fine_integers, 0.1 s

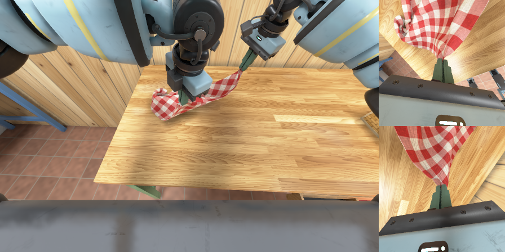R 645 -198 995, 21 15 -97, 77 58 26, 2. L 481 19 985, 19 14 -97, -77 -59 -24, 2. Base. Head 0 55. Camera 204 0 1246, 57 0 -82, 0 -100 0
64543,-19780,99494,13479,26774,3533,187,48128,1853,98541,-26237,12914,-1641,173,0,0,0,14,9601

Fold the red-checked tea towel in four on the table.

64271,-19492,102273,14041,25920,4126,0,49131,3626,101913,-25093,13595,-2349,0,-17,-17,0,11,9600
